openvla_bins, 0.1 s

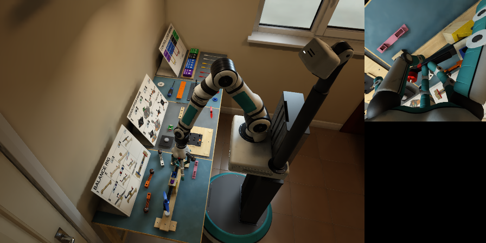R -13 249 1450, -5 79 61, -98 -15 12, 13, tips 0 -15 147, 113 -37 129, 8 11 147, -9 12 146, -112 -36 130. Base. Camera 1378, 1 -65 -76

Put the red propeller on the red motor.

128 130 130 123 127 129 21 128 128 128 128 128 128 128 128 128 128 128 128 128 128 128 128 128 128
